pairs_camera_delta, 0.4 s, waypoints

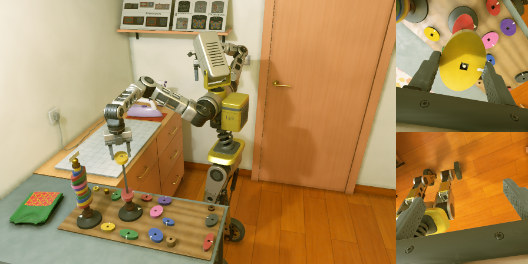R 17 -368 2042, 2 88 47, 41 -44 80, 110. L -333 102 1339, 1 88 47, 95 -16 26, 59. Base. Camera 1894, -2 -88 -47

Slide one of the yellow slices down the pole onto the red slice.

R: position x=+0 y=+0 z=+0 | L: position x=+1 y=+28 z=+14 rotation rx=+8.9 ry=-1.6 rz=+2.7 grip=-2 | base forward=+0 left=+0 turn_left=+0.0
